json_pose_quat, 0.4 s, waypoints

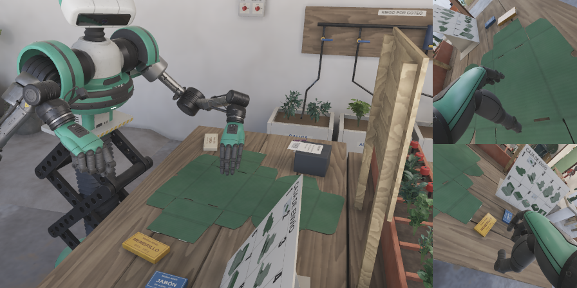R 354 -389 975, 0 0 -100, 100 0 0, 27, tips 16 18 106, 16 76 107, 6 44 74, -10 40 66, -21 39 60. L 506 61 835, 0 0 -100, -23 97 0, 96, tips 15 12 123, 21 -106 124, 4 -106 125, -13 -107 122, -28 -104 102. Base. Camera 950 -974 1406, -39 83 -41, 91 42 0
{"right": {"position": [0.354, -0.389, 0.975], "rotation": [0.000, 0.707, 0.707, 0.000], "gripper": 0.027, "thumb": [0.016, 0.018, 0.106], "index": [0.016, 0.076, 0.107], "middle": [0.006, 0.044, 0.074], "ring": [-0.010, 0.040, 0.066], "little": [-0.021, 0.039, 0.060]}, "left": {"position": [0.506, 0.061, 0.835], "rotation": [0.001, 0.116, -0.993, 0.000], "gripper": 0.096, "thumb": [0.015, 0.012, 0.123], "index": [0.021, -0.106, 0.124], "middle": [0.004, -0.106, 0.125], "ring": [-0.013, -0.107, 0.122], "little": [-0.028, -0.104, 0.102]}, "base": [0.000, 0.000, 0.000]}

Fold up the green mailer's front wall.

{"right": {"position": [0.354, -0.385, 0.972], "little": [-0.021, 0.039, 0.059]}, "left": {"position": [0.506, 0.064, 0.828], "rotation": [0.001, 0.084, -0.996, 0.000]}}
